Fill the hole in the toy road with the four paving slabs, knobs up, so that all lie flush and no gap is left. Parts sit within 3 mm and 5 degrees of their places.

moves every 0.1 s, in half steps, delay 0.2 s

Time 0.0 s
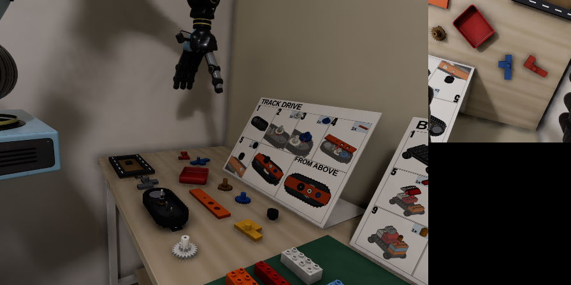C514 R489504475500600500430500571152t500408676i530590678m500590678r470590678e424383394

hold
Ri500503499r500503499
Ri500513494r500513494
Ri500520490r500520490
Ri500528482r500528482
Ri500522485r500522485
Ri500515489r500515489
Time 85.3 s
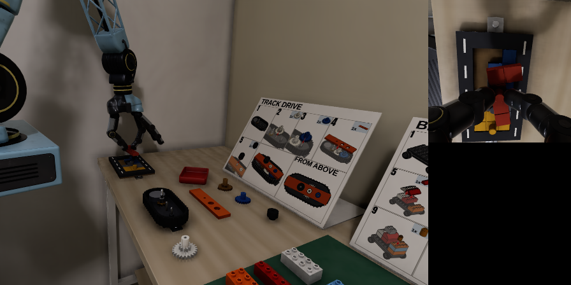C514 R427559472507600506587491548009t500483676i530605671m500515679r470606671e401390413

R476520500501514498500e502506519
R488522501500506500500e508508521
R496520500e506508520
R497514501
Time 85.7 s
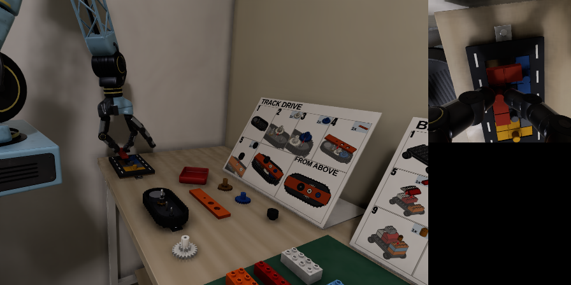C514 R421562472509599505593489535009t500483676i530605671m500515679r470606671e398391415

R501508498502500501500
hold
hold
hold
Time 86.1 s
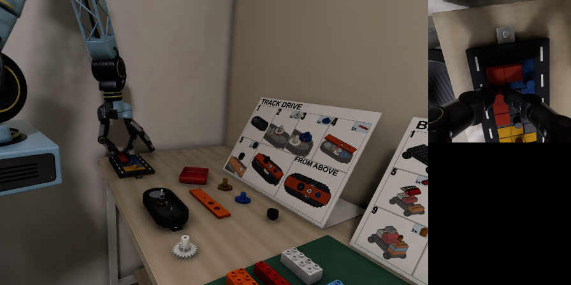C514 R421564472509599506593490535009t500483676i530605671m500515679r470606671e399392419

R497500501
hold
R499502502499502502500
R501504503
R501508503
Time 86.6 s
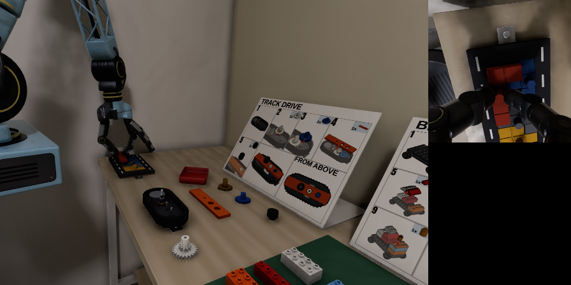C514 R421564472509599506593490535009t500483676i530605671m500515679r470606671e399392419

R499508502
R499506502
R500504500
hold
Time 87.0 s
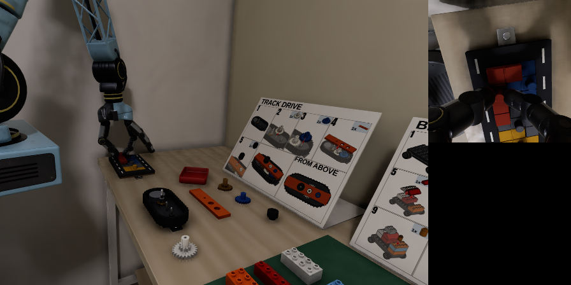C514 R421566473508600505594491534009t500483676i530605671m500515679r470606671e400393420

hold
R500500500
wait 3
R500502500
hold
R501502498
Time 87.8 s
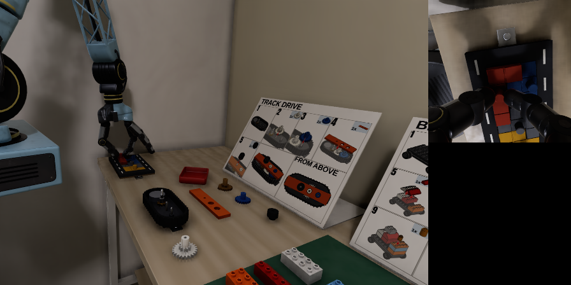C514 R421566473508600505594491534009t500483676i530605671m500515679r470606671e400393421

R501502498500498500500
hold
hold
hold
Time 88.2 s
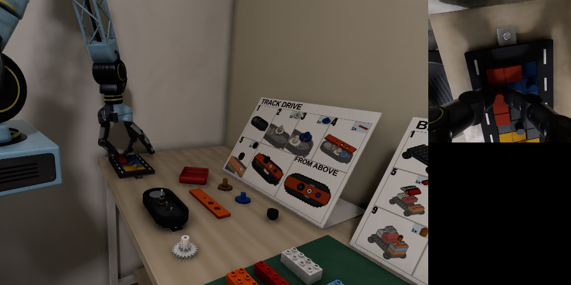C514 R421567473508600505594491534009t500483676i530605671m500515679r470606671e400394421

R501500498
hold
hold
R500500500
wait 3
R502500501500502500500
hold
R500502500
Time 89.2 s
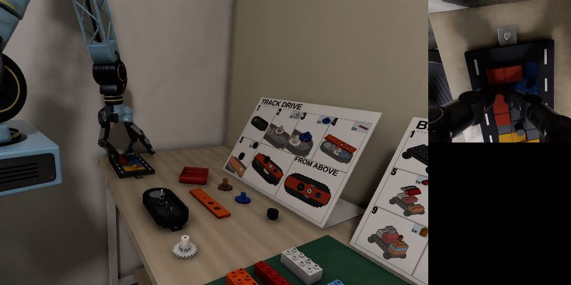C514 R421567473508600505593491535009t500483676i530605671m500515679r470606671e400394422

hold
R501502498498500499500
hold
R500502500498500499500
